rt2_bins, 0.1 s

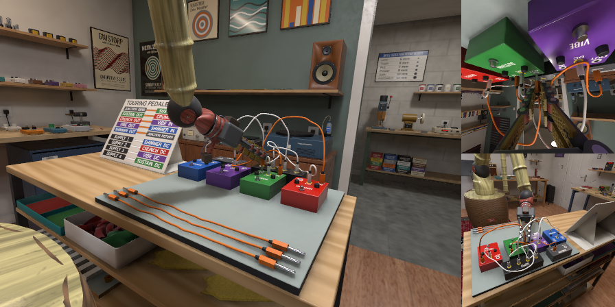R 749 112 109, 82 -34 -46, 39 92 0, 12. Camera 120 -207 253, 81 55 -20, 57 -82 4

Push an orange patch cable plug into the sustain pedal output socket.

0 128 128 128 128 128 128 254
